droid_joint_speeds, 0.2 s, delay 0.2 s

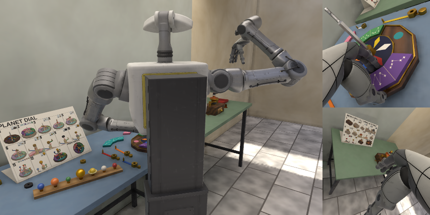R joints -9 90 58 122 98 -99 31, 408 -526 521, 0 0 -100, 100 0 0, 104, tips 9 -10 133, 25 112 135, 7 113 135, -11 113 131. L joints 48 27 -100 133 3 -105 111, 382 -1 44, 2 -1 -100, -100 6 -2, 57, tips 13 -14 134, 26 -87 135, 7 -88 135, -11 -43 71. Torso joints 793. Base. Camera -872 199 611, 95 -19 -26, -20 -98 -1

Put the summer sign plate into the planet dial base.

[0.00, 0.00, 0.00, 0.00, 0.00, 0.00, 0.00, 0.00, 0.000, 0.000, 0.000, 0.000, 0.000, 0.000, 0.000, 0.000, 0.000, 0.000, 0.000, 0.000, 0.13, 0.38, 0.43, 0.05, 0.40, 0.08, 0.04, 0.37, 0.000, 0.000, 0.000, 0.000, 0.000, 0.000, 0.000, 0.000, 0.000, 0.000, 0.000, 0.000, 0.002, 0.000, 0.000, 0.00]
